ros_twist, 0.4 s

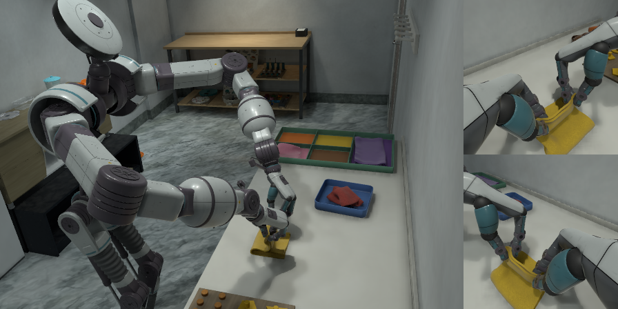R 665 -115 90, -20 34 -92, 96 24 -12, 0, tips 23 44 154, 31 64 155, 6 60 154. L 674 -16 90, -26 -30 -92, -91 40 12, 0, tips 22 -44 155, 30 -64 155, 5 -63 155. Base. Camera 842 -1307 1024, -21 87 -45, 98 20 -7

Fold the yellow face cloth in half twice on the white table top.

right_twist: {linear: {x: -0.028, y: 0.002, z: 0.011}, angular: {x: 0.00, y: -0.13, z: -0.02}}
right_gripper: {position: 0.000}
right_thumb: {thumb_x: 0.000, thumb_y: 0.000, thumb_z: 0.000}
right_index: {index_x: 0.000, index_y: 0.000, index_z: 0.000}
right_middle: {middle_x: 0.000, middle_y: 0.000, middle_z: 0.000}
left_twist: {linear: {x: -0.026, y: 0.001, z: 0.008}, angular: {x: -0.01, y: -0.13, z: 0.01}}
left_gripper: {position: 0.000}
left_thumb: {thumb_x: 0.000, thumb_y: 0.000, thumb_z: 0.000}
left_index: {index_x: 0.000, index_y: 0.000, index_z: 0.000}
left_middle: {middle_x: 0.000, middle_y: 0.000, middle_z: 0.000}
cmd_vel: {linear: {x: 0.000, y: 0.000}, angular: {z: 0.000}}
